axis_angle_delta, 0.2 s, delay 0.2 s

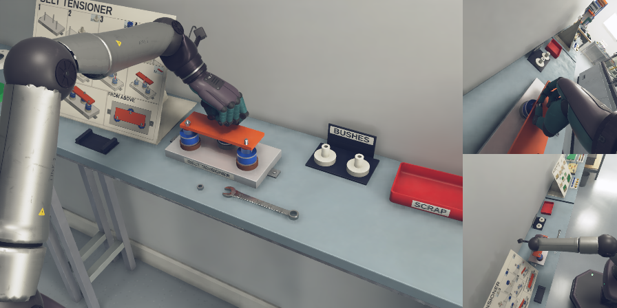R 660 3 957, 0 0 -100, 16 -99 0, 1, tips 18 34 106, 19 58 108, 7 43 67, -10 40 60, -21 40 55. Base. Camera -100 -523 1641, 64 43 -64, 52 -85 -6

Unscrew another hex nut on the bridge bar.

position: 0.2 -0.1 0.0; rotation: 0.01 0.00 1.00 33.2; gripper: 0.0; thumb: 0.1 1.6 -0.9; index: 0.3 -1.7 -1.0; middle: 0.0 0.0 -0.4; ring: 0.0 0.1 -0.3; little: 0.0 0.1 -0.2
base: 0.0 0.0 0.0
